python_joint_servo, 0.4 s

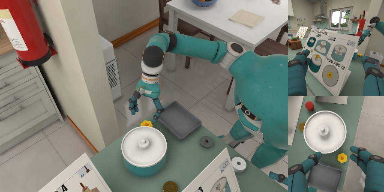R joints 133 55 -62 80 -84 96 -66, 606 -79 1026, 26 20 -95, 57 -82 -2, 71, tips 0 -45 145, 12 43 147, -12 44 146. L joints 46 48 69 128 -81 92 -93, 421 377 1079, 80 -59 -7, -59 -81 5, 126, tips 0 75 145, 12 -74 147, -12 -74 147. Torso joints 316. Base. Camera 799 454 1743, -23 -64 -73, -92 39 -5
right.servo_j([2.313, 0.959, -1.080, 1.405, -1.458, 1.679, -1.156])
right.gripper.move(0.071)
right.move_thumb(0.000, -0.045, 0.145)
right.move_index(0.012, 0.043, 0.147)
right.move_middle(-0.012, 0.044, 0.146)
left.servo_j([0.806, 0.843, 1.197, 2.234, -1.417, 1.602, -1.615])
left.gripper.move(0.126)
left.move_thumb(0.000, 0.075, 0.145)
left.move_index(0.012, -0.074, 0.147)
left.move_middle(-0.012, -0.074, 0.147)
torso.move(0.316)
base.move(0.000, 0.000, 0.000)

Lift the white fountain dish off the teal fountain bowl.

right.servo_j([2.322, 0.778, -1.083, 1.204, -1.516, 1.577, -1.326])
right.gripper.move(0.072)
right.move_index(0.012, 0.045, 0.146)
left.servo_j([0.806, 0.843, 1.197, 2.235, -1.416, 1.602, -1.614])
